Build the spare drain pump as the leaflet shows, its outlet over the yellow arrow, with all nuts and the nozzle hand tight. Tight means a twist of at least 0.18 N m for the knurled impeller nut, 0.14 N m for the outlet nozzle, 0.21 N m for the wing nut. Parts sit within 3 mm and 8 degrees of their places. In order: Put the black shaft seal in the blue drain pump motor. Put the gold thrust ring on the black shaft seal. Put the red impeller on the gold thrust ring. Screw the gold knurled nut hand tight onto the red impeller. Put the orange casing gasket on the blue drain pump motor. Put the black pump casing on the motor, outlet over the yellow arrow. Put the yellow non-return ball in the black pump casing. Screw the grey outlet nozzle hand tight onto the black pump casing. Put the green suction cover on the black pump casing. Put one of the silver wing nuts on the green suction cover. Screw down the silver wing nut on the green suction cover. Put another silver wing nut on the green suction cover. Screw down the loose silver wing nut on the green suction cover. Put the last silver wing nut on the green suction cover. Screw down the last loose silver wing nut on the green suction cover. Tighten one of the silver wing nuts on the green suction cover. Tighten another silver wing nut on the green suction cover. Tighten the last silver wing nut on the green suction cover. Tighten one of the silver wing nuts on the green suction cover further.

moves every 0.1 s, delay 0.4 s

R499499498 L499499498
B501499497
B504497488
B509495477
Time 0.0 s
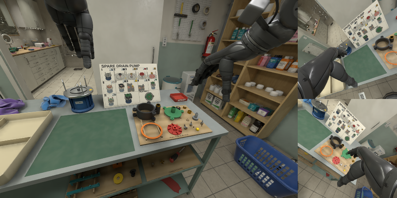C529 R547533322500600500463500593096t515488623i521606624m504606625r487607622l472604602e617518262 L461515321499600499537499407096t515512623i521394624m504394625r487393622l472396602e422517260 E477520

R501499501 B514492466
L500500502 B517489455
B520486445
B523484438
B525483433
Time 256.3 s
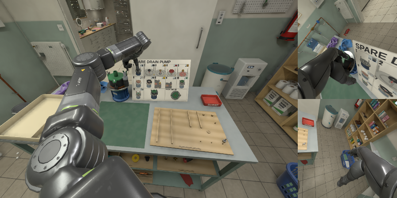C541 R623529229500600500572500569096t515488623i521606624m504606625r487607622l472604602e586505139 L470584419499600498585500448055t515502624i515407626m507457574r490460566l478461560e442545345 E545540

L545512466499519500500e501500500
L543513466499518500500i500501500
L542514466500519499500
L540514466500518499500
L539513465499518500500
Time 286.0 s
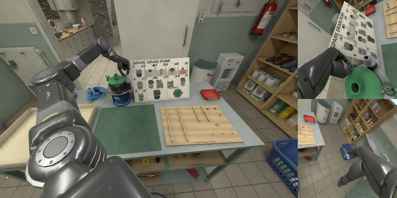C541 R623528229500600500572500569096t515488623i521606624m504606625r487607622l472604602e587505140 L459590414499600501416499445006t516468625i515438626m507456574r490459566l479460559e413553331 E545540

L501499500501517500500t499487496i502514495m500500497r500500497l501500498
Lt499484495i502516494m500500497l501499498
L500499501500501501500t499482494i503518493m500500497r500500497l501499498
Lt499481493i503518493m500500497r500500497l500500498
Lt499481493i503519492m500500497l500500498
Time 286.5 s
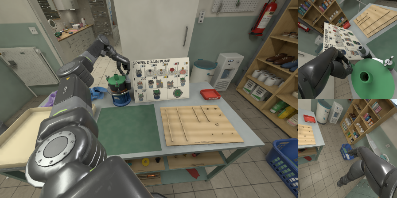C541 R623528229500600500572500569096t515488623i521606624m504606625r487607622l472604602e586505140 L459590414500600502400500492003t517467624i516442625m507456570r490459563l479460556e428552340 E545540

Lt498483494i503518493m500500497r499499497l500500498
Lt498484494i503517493m500500497l500499498
L501499500500500500500
hold
Lt499484495i503516494m500499499r500499499l500499499
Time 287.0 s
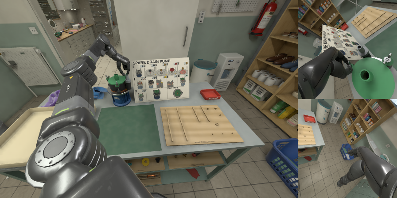C541 R623528229500600500572500569096t515488623i521606624m504606625r487607622l472604602e586505140 L459590414500600502400500495002t517466624i516442625m507456566r491460559l479460553e431551342 E545540

hold
Lt499489497i502512496
Lt500497499i500503499m500501500l500501500
Lt500501500i499500500r500501501l500501501
Lt500501500i500499500
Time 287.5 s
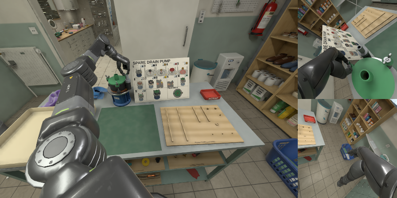C541 R623528229500600500572500569096t515488623i521606624m504606625r487607622l472604602e587505140 L459590414500600501400500495003t516467624i516442625m507455563r490458556l478458551e432551342 E545540

Lt500502500i500498500
Li500498500
Lt499507500i499492500m500500502r500500502l501500501
Lt498514500i499487500m500501507l500500503
Lm499500505r500500504l500501504
